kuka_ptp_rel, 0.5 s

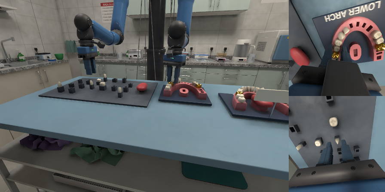R joints 3 18 88 0 -107 87, 541 -239 1004, -1 0 -100, 100 0 -1, 27. L joints -6 9 95 0 -104 161, 487 176 970, 0 0 -100, 41 91 0, 26. Torso joints 843. Base. Camera 1149 183 1151, -90 -21 -38, -22 97 0

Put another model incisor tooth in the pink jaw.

R: PTP_REL {A1 -0.17, A2 -0.49, A3 -0.52, A4 -0.34, A5 1.34, A6 0.58}
L: PTP_REL {A1 7.44, A2 4.44, A3 1.52, A4 -0.15, A5 -5.99, A6 -19.96}
L: GRIP(35.0)
